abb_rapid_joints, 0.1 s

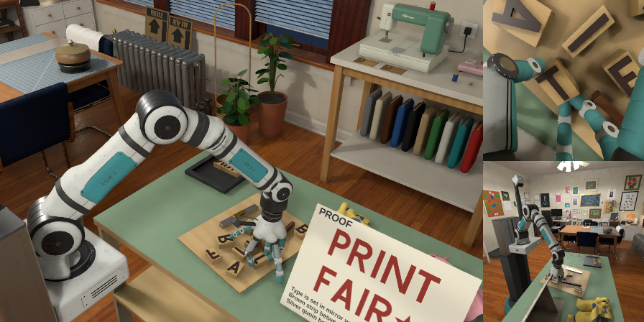R joints 29 43 95 -3 49 -13, 528 -266 30, -13 3 -99, 96 -24 -13, 36, tips 0 -48 148, 111 -36 129, 8 14 148, -8 14 148, -111 -36 129. Torso joints 654. Base. Camera -298 -827 1044, 65 52 -56, 63 -78 1
MoveAbsJ [28.8,42.7,95.2,-2.5,49.2,-13.2], vmax, fine, tool0;
g_MoveTo 36.4;
Set_thumb [0.0,-47.6,147.6];
Set_index [111.5,-36.5,129.3];
Set_middle [7.5,13.6,148.2];
Set_ring [-7.6,13.5,148.1];
Set_little [-111.5,-36.5,129.3];
Set_torso [653.6];
Set_base [0.0,0.0,0.0];

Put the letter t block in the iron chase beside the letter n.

MoveAbsJ [28.7,42.9,95.0,-2.5,49.2,-13.2], vmax, fine, tool0;
g_MoveTo 21.0;
Set_thumb [0.0,-22.0,139.4];
Set_index [111.1,-36.1,129.6];
Set_middle [5.3,-2.1,141.2];
Set_ring [-6.7,-2.3,141.3];
Set_little [-111.1,-36.1,129.6];
Set_base [0.0,-0.1,0.0];
